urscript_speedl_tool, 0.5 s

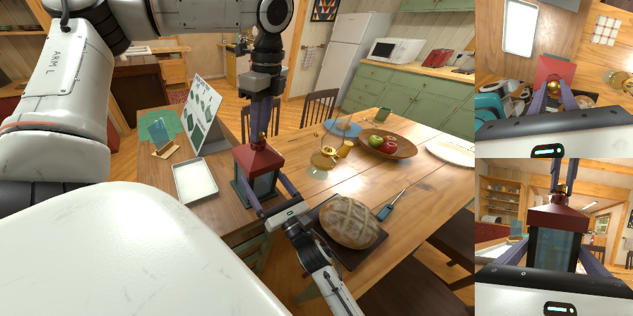R 75 391 360, -43 -17 89, 90 0 44, 112. L 62 250 386, 0 100 0, 67 0 75, 31. Base. Head 45 41. Camera 502, 0 66 75, 100 0 0

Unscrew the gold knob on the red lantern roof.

speedl(in_tool([0.000, 0.000, 0.000, 0.00, 0.00, 0.00]), a=5) # right
rq_move(46) # right
speedl(in_tool([-0.002, 0.000, 0.001, -0.02, 0.00, -0.99]), a=5) # left
rq_move(255) # left
set_base([0.000, 0.000, 0.000])
set_head([0.00, 0.00])
